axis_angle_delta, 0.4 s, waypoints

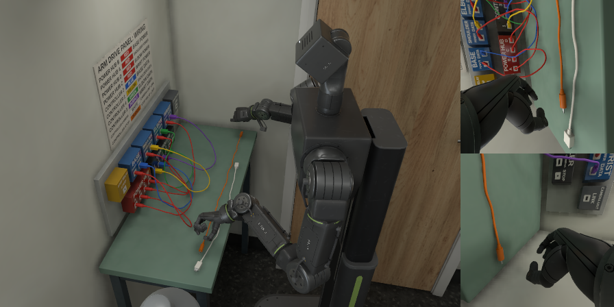R 290 -658 934, 6 -73 -68, 100 8 0, 10, tips 15 24 91, 14 56 92, 5 36 62, -9 34 55, -18 33 50. L 415 29 906, 48 55 -68, -76 65 0, 9, tips 14 -24 90, 14 -55 92, 6 -36 62, -8 -34 55, -18 -33 50. Base. Camera 282 982 1975, 3 -80 -60, -100 -3 0

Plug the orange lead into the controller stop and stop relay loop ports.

right position: -0.6 -0.6 -3.6; rotation: 0.02 0.02 -1.00 2.5; gripper: 1.0; thumb: 0.0 0.0 0.0; middle: 0.0 0.0 0.0; ring: 0.0 0.0 0.0; little: 0.0 0.0 0.0
left position: -0.1 0.3 -1.0; rotation: 0.01 0.01 1.00 2.4; gripper: 0.9; thumb: 0.0 0.0 0.0; index: 0.0 0.0 0.0; middle: 0.0 0.0 0.0; ring: -0.1 0.0 0.0; little: 0.0 0.0 -0.1
base: 0.0 0.0 0.0
